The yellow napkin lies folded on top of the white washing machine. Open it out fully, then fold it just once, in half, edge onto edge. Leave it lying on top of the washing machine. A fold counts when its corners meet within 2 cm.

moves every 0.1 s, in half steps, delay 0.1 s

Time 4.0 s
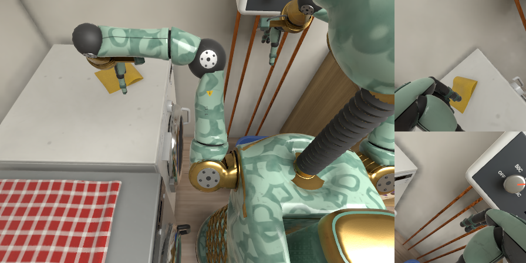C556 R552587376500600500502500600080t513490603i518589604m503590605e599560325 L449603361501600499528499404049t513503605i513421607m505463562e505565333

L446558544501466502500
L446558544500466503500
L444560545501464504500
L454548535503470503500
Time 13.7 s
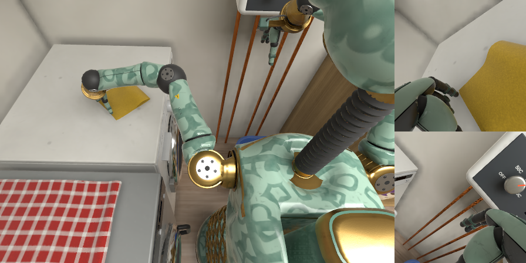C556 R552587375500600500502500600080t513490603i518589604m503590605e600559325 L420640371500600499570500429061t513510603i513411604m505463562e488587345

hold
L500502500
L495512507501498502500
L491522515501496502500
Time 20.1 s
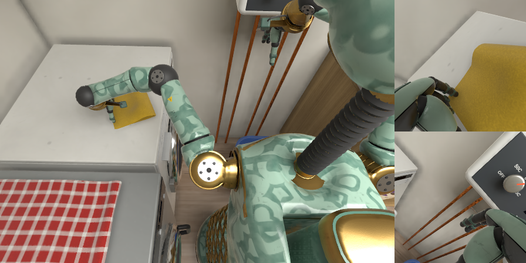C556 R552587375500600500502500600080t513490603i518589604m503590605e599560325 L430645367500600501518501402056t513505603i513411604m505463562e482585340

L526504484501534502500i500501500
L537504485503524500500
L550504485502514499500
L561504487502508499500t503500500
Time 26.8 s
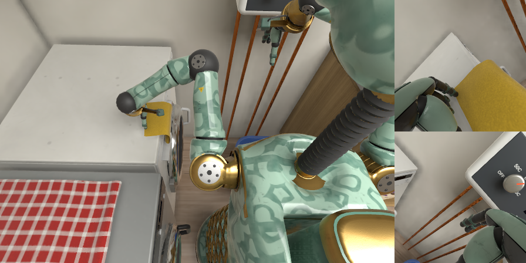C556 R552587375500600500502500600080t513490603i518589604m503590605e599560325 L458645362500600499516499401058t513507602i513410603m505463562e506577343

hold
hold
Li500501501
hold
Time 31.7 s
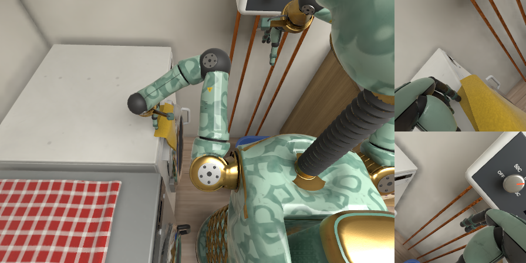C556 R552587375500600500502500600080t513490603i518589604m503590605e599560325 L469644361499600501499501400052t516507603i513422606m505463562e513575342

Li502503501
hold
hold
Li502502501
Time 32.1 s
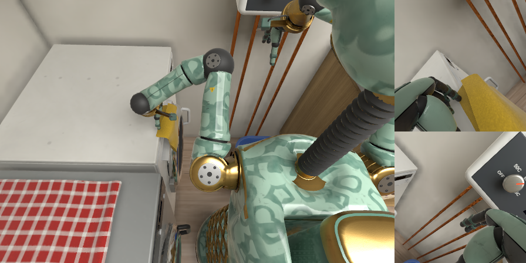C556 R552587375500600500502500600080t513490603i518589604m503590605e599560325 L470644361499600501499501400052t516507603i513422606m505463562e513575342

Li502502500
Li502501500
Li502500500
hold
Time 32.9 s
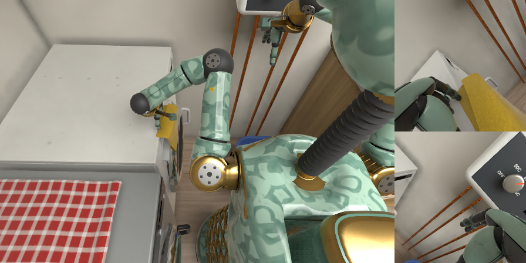C556 R552587375500600500502500600080t513490603i518589604m503590605e599560325 L470644361499600500499500400053t516507603i514421606m505463562e513575342

hold
hold
hold
Li500501501
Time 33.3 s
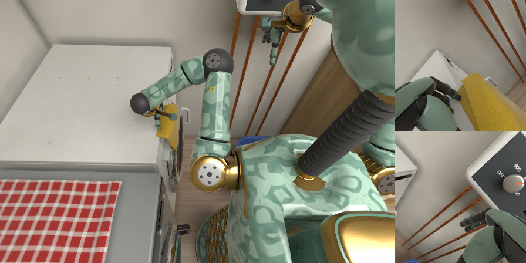C556 R552587375500600500502500600080t513490603i518589604m503590605e599560325 L470644361499600500499500400053t516507603i514421606m505463562e513575342

hold
Li500501500
hold
Li501500500
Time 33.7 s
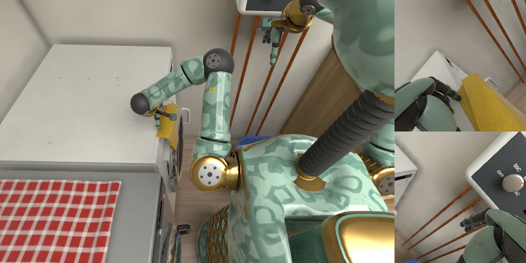C556 R552587375500600500502500600080t513490603i518589604m503590605e599560325 L470644361499600500499500400053t516507603i513421606m505463562e513575342

hold
hold
Li501499500
hold
hold
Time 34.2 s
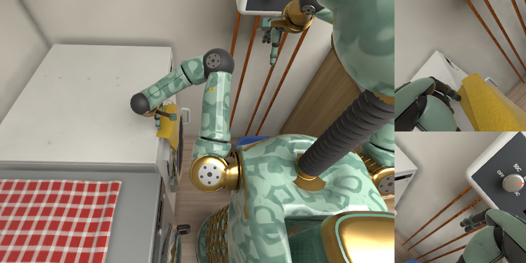C556 R552587375500600500502500600080t513490603i518589604m503590605e599560325 L470644361499600500499500400053t516507603i513421606m505463562e513575342

hold
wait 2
Li501499500
hold
hold
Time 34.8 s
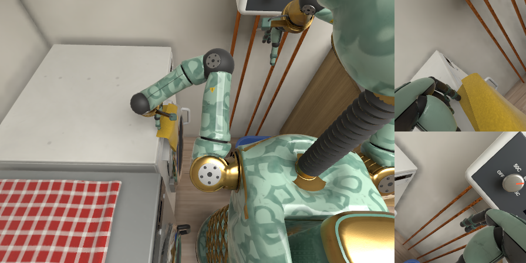C556 R552587375500600500502500600080t513490603i518589604m503590605e599560325 L470644361499600500499500400053t516507603i513420606m505463562e513575342

hold
Li500499500
hold
hold
hold
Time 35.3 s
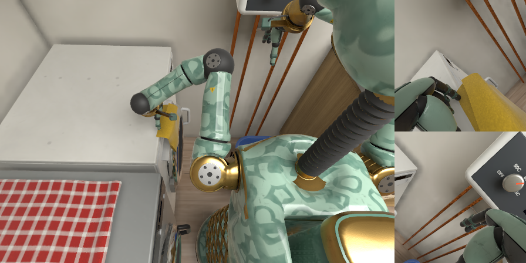C556 R552587375500600500502500600080t513490603i518589604m503590605e599560325 L471644361499600500499500400053t516507603i513419606m505463562e513575342

hold
hold
Li501499500
hold
hold
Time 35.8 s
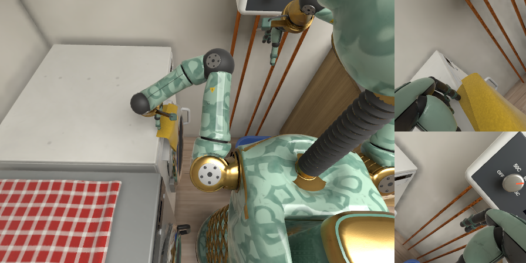C556 R552587375500600500502500600080t513490603i518589604m503590605e599560325 L471644361499600500499500400054t516507603i513419606m505463562e513575342

hold
hold
hold
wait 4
Li500499500
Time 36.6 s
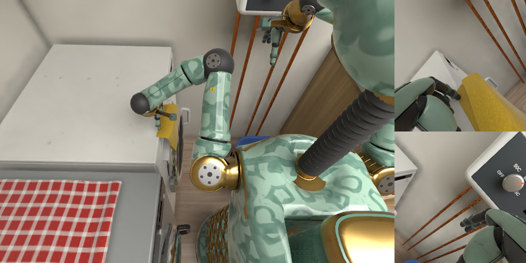C556 R552587375500600500502500600080t513490603i518589604m503590605e599560325 L470645361499600500499500400054t516507603i513419606m505463562e513575342

hold
hold
hold
Li500499500
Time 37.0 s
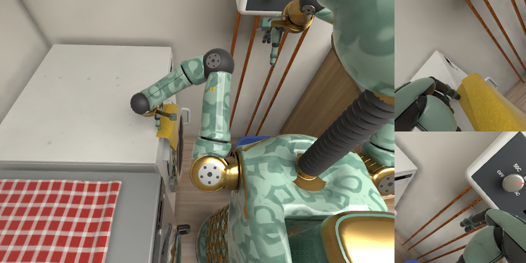C556 R552587375500600500502500600080t513490603i518589604m503590605e599560325 L471645361499600500499500400054t516507603i513418606m505463562e513575342

Li500499499
hold
hold
hold
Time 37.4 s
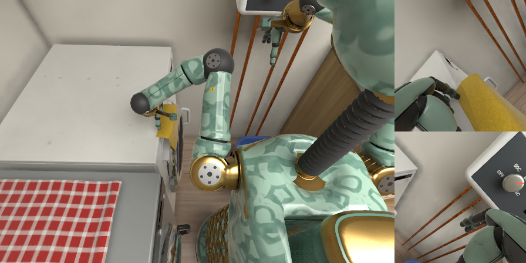C556 R552587375500600500502500600080t513490603i518589604m503590605e599560325 L471645361499600500499500400055t516507603i513417605m505463562e513575342

Li501501501
Li501502501
Li501503501
Li501504501
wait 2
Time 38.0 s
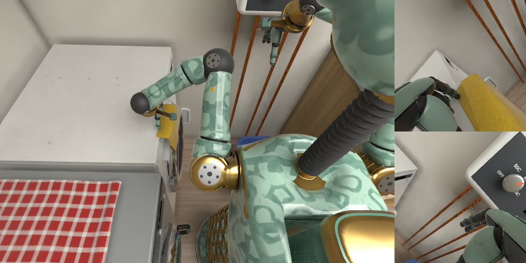C556 R552587375500600500502500600080t513490603i518589604m503590605e599560325 L470645361499600500499500400055t516507603i513417605m505463562e513575342

Li501505501
hold
Li500505501
L500506497499500498500i500506501
L500504497502500499500
Li500506501
Li500505501
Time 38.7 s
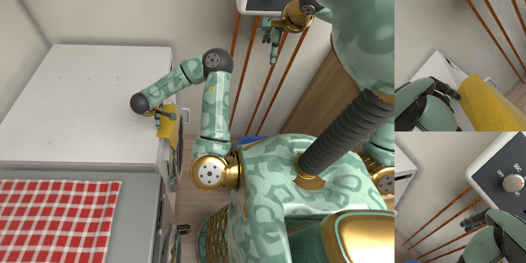C556 R552587375500600500502500600080t513490603i518589604m503590605e599560325 L470645361500600501499501400054t516508603i513420606m505463562e513574342

Li500505501
hold
hold
hold
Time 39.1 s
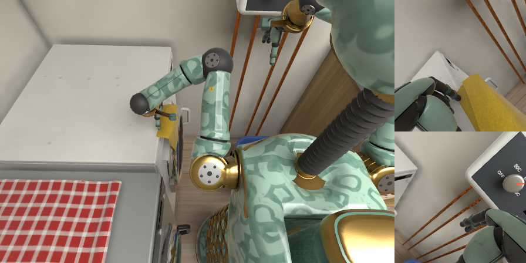C556 R552587375500600500502500600080t513490603i518589604m503590605e599560325 L470644361500600501499501400053t516507603i513421606m505463562e513574342

Li501504501
hold
hold
hold
Li500503500
hold
Li500502500
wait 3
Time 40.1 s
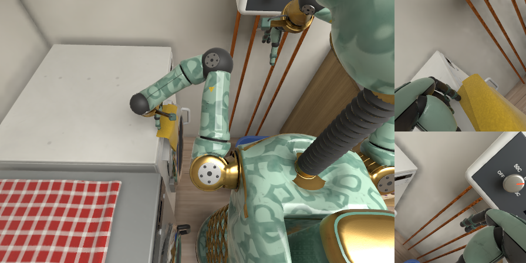C556 R552587375500600500502500600080t513490603i518589604m503590605e599560325 L470645361500600501499501400053t516507603i513421606m505463562e513574342

hold
hold
hold
hold
Li501503501
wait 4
Li500502500
L500506497499500498500
L497506497498500488500
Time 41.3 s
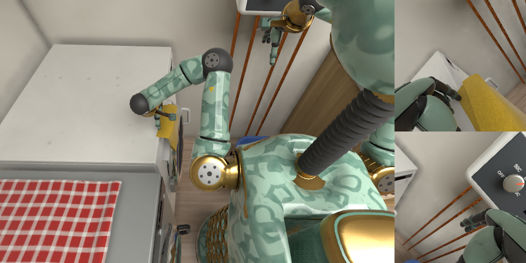C556 R552587375500600500502500600080t513490603i518589604m503590605e599560325 L470644361500600501499501400053t516507603i513421606m505463562e513574342

L495506497500502477500
L490506498501502473500
L489506496500500472500
L490506498499500473500
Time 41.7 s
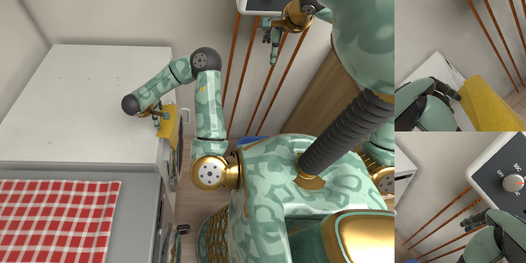C556 R552587375499600500502500600080t513490603i518589604m503590605e599560325 L469645361516599501498502400053t518507603i514421606m505463562e502574341

L490506498498500476500
L493506498500500484500t497502501
Lt496503501
Lt496503500i498503500
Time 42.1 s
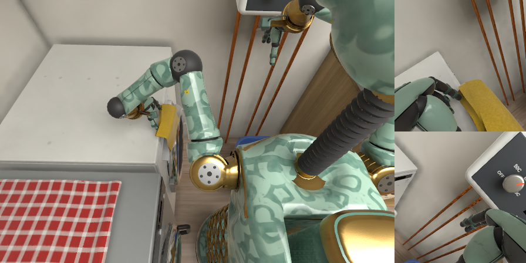C556 R552587375500600500501500600080t513490603i518589604m503590605e599560325 L468645361531595502498502400054t517508603i515421606m505463562e495575341

L502504496t495502499
Lt495501499
Li498502501
Lt496500500
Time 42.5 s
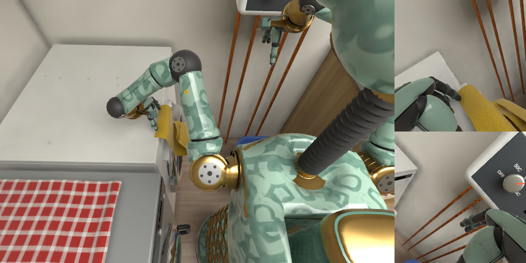C556 R552587375500600500502500600080t513490603i518589604m503590605e599560325 L468645361531595501498502400057t514511603i513421606m505463562e496575341

Li498503501
Lt497499500i499503500
Lt497498500i499502500
Li499501500
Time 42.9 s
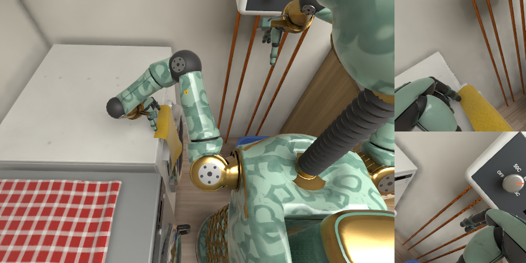C556 R552587375500600500502500600080t513490603i518589604m503590605e599560325 L468645361531595502498502400057t512512603i513421606m505463562e496575341

Lt498497501i499500500
Lt498496501
Lt499496501i499500500
Lt499496500i500499499
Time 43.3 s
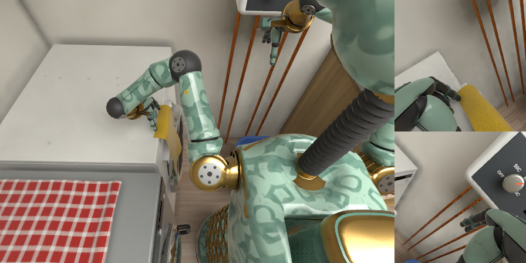C556 R552587375500600500501500600080t513490603i518589604m503590605e599560325 L468645361531595501498502400056t512511603i513421606m505463562e496575341

Lt499495500
Li500499499
Lt498496501
L502504499500500500500
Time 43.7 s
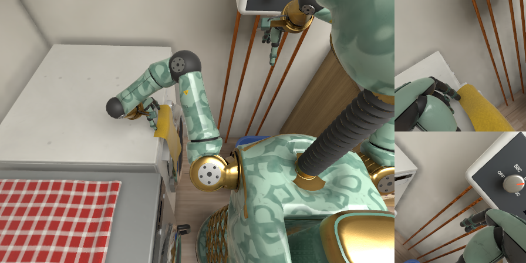C556 R552587375500600500501500600080t513490603i518589604m503590605e599560325 L468645361531595501498502400054t513507603i513419605m505463562e496575341

Lt498498500i499501500
Li499502501
hold
Li500503501
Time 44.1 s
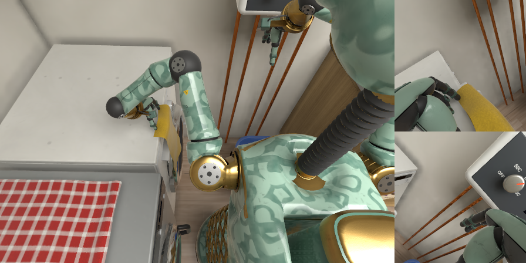C556 R552587375500600500502500600080t513490603i518589604m503590605e599560325 L468645361531595501498501400053t513507603i513420606m505463562e496575341

hold
Lt499499500
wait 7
Lt500499499
hold
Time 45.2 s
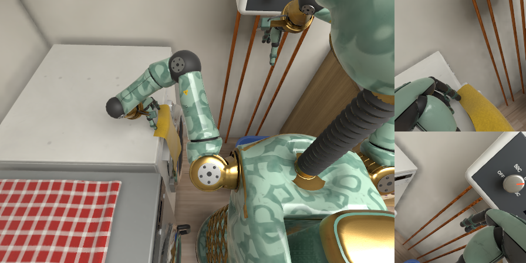C556 R552587375500600500502500600080t513490603i518589604m503590605e599560325 L468645361531595501498502400053t513507603i513420606m505463562e496575341

Lt501500500
L503504497
Lt502500500
hold
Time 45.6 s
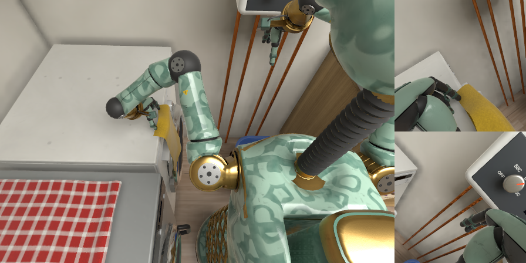C556 R552587375500600500502500600080t513490603i518589604m503590605e599560325 L468645361531595502499502400053t515507602i513420606m505463562e495575341

Lt502500500i499501500
Lt499502501
Lt498503501
Lt497503501
hold
Lt497501500
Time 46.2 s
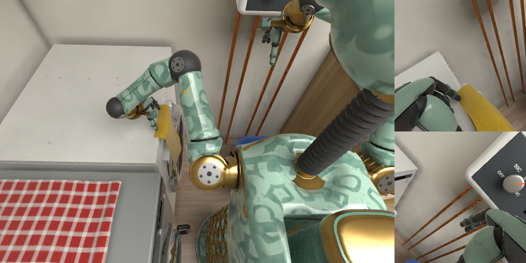C556 R552587375500600500502500600080t513490603i518589604m503590605e599560325 L468645361531595501499502400056t515511603i513421606m505463562e496575341

Li500501500
hold
Lt497500499
hold
Lt496499500i500502501
Lt497499500
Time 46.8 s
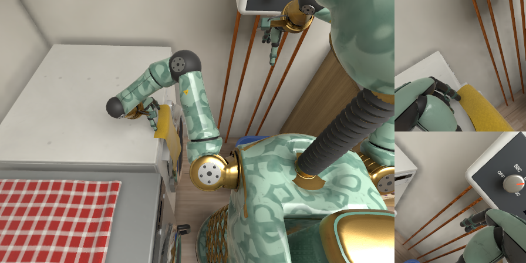C556 R552587375500600500502500600080t513490603i518589604m503590605e599560325 L468645361531595501499502400057t513511602i513420606m505463562e496575341

Lt497498500
Lt497497500i500502500
Lt498497501
Lt499496501i500501500
Lt499495501
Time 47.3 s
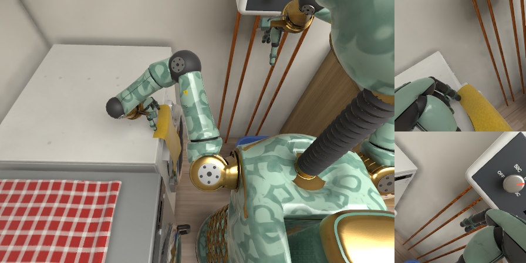C556 R552587375500600500502500600080t513490603i518589604m503590605e599560325 L468645361531595501499502400056t512510603i513421606m505463562e496575341

Lt499494501
Lt499495501
Lt499496501
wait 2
Lt499498500
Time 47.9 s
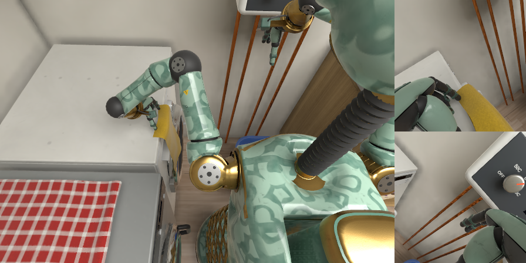C556 R552587375500600500502500600080t513490603i518589604m503590605e599560325 L468645361531595501498501400053t513507603i513420606m505463562e496575341

L502506499501500502500t499498499
L499504498500500510500
L493504498499500521500i499501500
L489504499500500526500t499499501
L486504499499500527500t499499501
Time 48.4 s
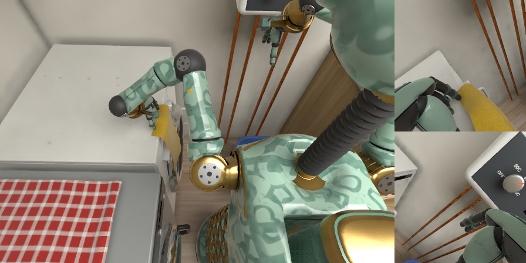C556 R552587375500600500502500600080t513490603i518589604m503590605e599560325 L466645361519598501498501400052t513506603i514420606m505463562e499575341

L480502498499498527500
L475504497500498526500t499499500
L472504497499500524500t499500499
L469504497498500523500e509516511
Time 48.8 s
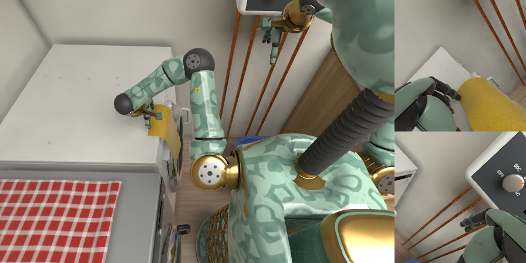C556 R552587375500600500502500600080t513490603i518589604m503590605e599560325 L461645362500600501498501400052t513505603i513420606m505463562e503575342

L468504498501500520500
L466504499499500518500t500503501
L465504498498500517500t501504501
L466502496497500515500
